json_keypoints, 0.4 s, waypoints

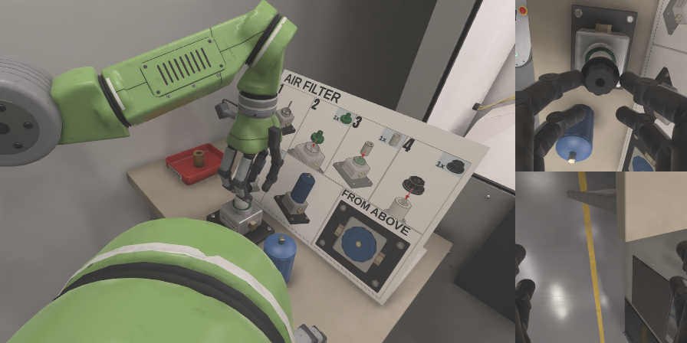R 442 -117 998, 34 8 -94, 92 21 34, 126, tips 18 -74 147, 18 74 147, -18 74 147, -18 -74 147. L 559 200 1001, 0 0 -100, 93 36 0, 30, tips 18 23 146, 18 -23 147, -18 -23 147, -18 23 147. Base. Camera 360 -178 1338, 40 71 -58, 90 -43 8
{"right": {"points": [401.4, -126.4, 1110.2, 374.8, -132.5, 972.4, 508.5, -102.1, 1022.7], "thumb": [18.4, -73.9, 146.7], "index": [18.4, 73.7, 146.7], "middle": [-18.4, 73.7, 146.7], "ring": [-18.4, -73.7, 146.7]}, "left": {"points": [558.6, 200.1, 1121.3, 582.1, 209.0, 1001.3, 535.2, 191.1, 1001.4], "thumb": [18.4, 23.1, 146.5], "index": [18.4, -23.2, 146.6], "middle": [-18.4, -23.0, 146.6], "ring": [-18.4, 22.6, 146.7]}, "base": [0.0, 0.0, 0.000]}

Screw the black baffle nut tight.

{"right": {"points": [401.3, -126.4, 1110.3, 374.6, -132.5, 972.5, 508.4, -102.1, 1022.7], "thumb": [18.4, -73.8, 146.7], "index": [18.4, 73.6, 146.7], "middle": [-18.4, 73.6, 146.7], "ring": [-18.4, -73.6, 146.7]}, "left": {"points": [568.6, 211.9, 1121.7, 576.1, 236.1, 1001.7, 560.7, 188.2, 1001.7], "thumb": [18.4, 23.3, 146.7], "index": [18.4, -23.8, 147.0], "middle": [-18.4, -23.3, 146.5], "ring": [-18.4, 22.9, 146.8]}, "base": [-0.1, -0.1, 0.000]}
